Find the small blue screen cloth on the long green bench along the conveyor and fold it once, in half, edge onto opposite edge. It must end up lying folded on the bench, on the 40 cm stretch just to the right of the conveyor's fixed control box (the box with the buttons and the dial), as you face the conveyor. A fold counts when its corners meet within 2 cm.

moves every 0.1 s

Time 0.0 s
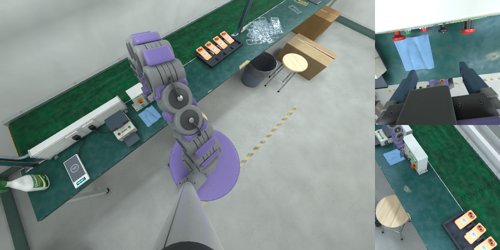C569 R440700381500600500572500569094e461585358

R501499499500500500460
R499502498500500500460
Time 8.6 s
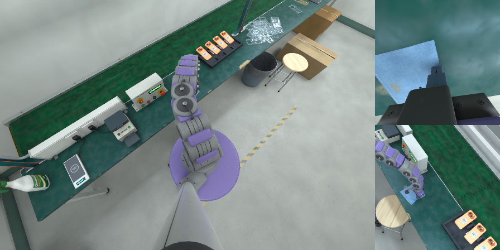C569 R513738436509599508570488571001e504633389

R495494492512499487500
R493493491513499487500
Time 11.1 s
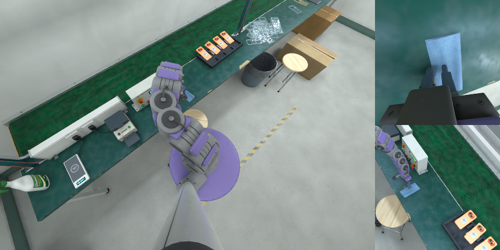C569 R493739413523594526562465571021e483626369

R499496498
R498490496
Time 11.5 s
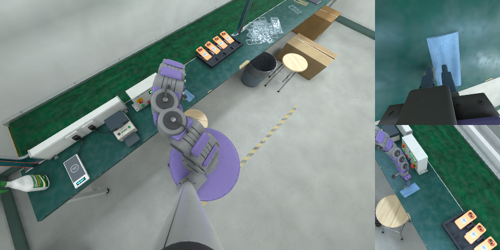C569 R492733412522594526562466571021e485622368

R500454499498500502512e524456509
R502450501495500505500
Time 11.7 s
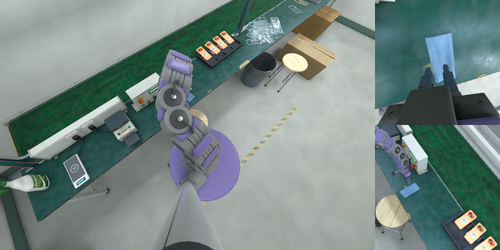C569 R492723412521595524563468571030e490613369

R508451502492500507526
R511455503488500509500
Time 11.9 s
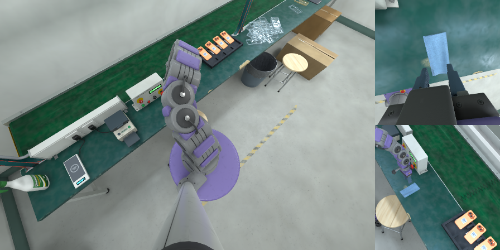C569 R494713413515597518564476573046e496603371

R512461506487500510524
R510470507488500510500
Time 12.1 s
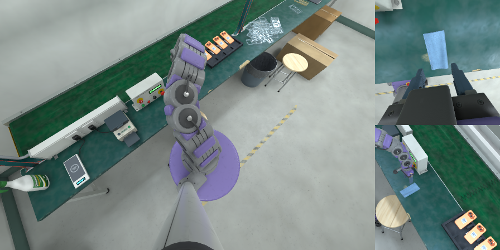C569 R496705415508599509566489575064e502597372

R508480506491500509511
R505487505494500506500
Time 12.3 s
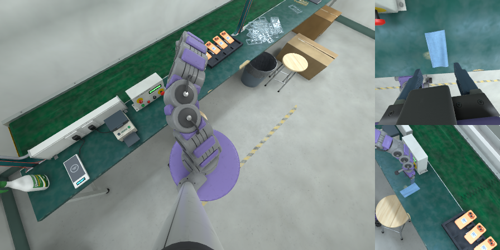C569 R497702416501600502566498575070e505595373

R503493502496500503500
hold
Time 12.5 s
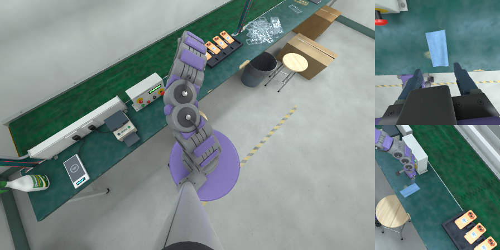C569 R498701416499600500566501575070e505595374

hold
hold
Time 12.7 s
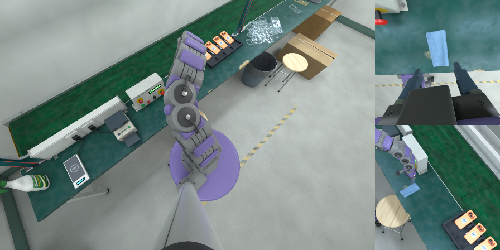C569 R498701416500600500566500575070e505595374

R500497499
hold
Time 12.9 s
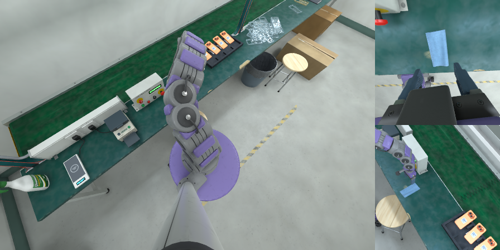C569 R498701416500600500566500575070e505595374

R500497498
hold
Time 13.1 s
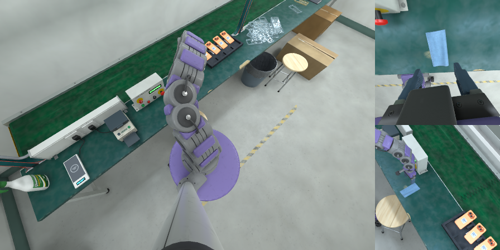C569 R498700416500600500566500575070e505595374

hold
hold
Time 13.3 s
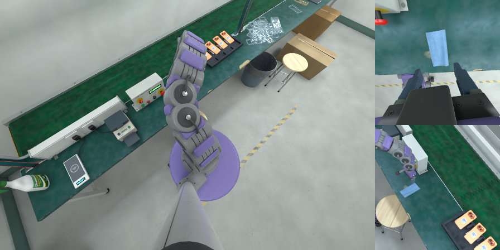C569 R498700416500600500566500575070e505595374

hold
hold
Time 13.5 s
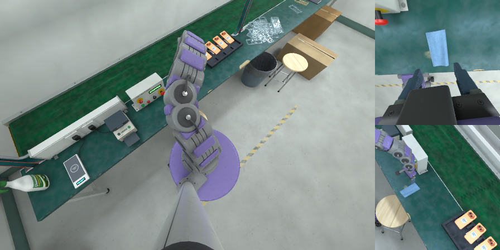C569 R498700416500600500566500575070e505595374

hold
hold
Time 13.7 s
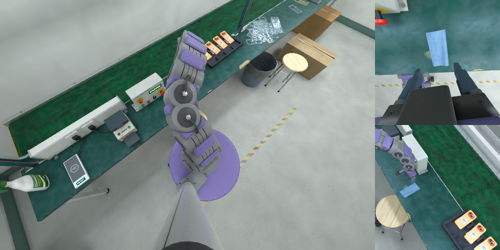C569 R498700416500600500566500575070e505595374

hold
hold
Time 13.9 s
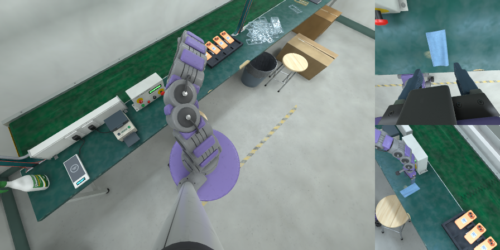C569 R498700416500600500566500575070e505595374

done
